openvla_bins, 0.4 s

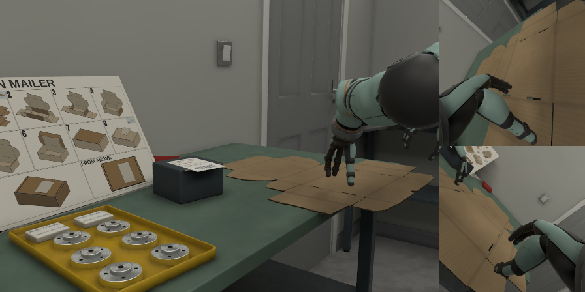R 509 11 1053, -31 87 40, -73 -48 48, 49, tips 13 10 105, 18 70 106, 4 72 105. L 270 68 920, 2 99 14, 12 14 -98, 81, tips 13 10 103, 18 -89 104, 3 -89 106. Base. Camera 276, 0 -98 -18

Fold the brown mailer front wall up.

119 160 84 162 111 173 154 128 124 128 128 131 128 128 128 128 145 124 172 134 223 146 255 128 128 128 128 128 128 128 128 128 128 128 128
